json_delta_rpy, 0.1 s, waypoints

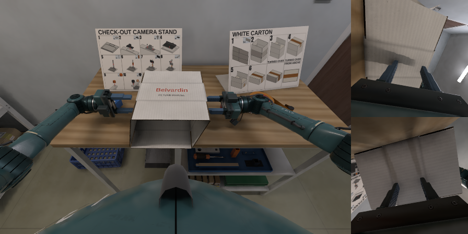R 529 -116 957, 1 100 -1, -100 1 0, 56. L 533 179 957, -1 -100 0, 0 0 100, 60. Base. Head 0 48. Camera 108 0 1353, 67 0 -74, 0 -100 0

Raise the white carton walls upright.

{"right": {"position": {"x": 0.1, "y": 4.6, "z": -0.6}, "rotation": {"roll": -0.4, "pitch": -0.5, "yaw": -0.1}}, "left": {"position": {"x": 0.0, "y": -1.9, "z": 0.7}, "rotation": {"roll": 0.1, "pitch": -0.3, "yaw": -0.2}}, "base": {"forward": -0.3, "left": -0.4, "turn_left": 0.1}, "head": {"pan": 0.3, "tilt": -0.5}}
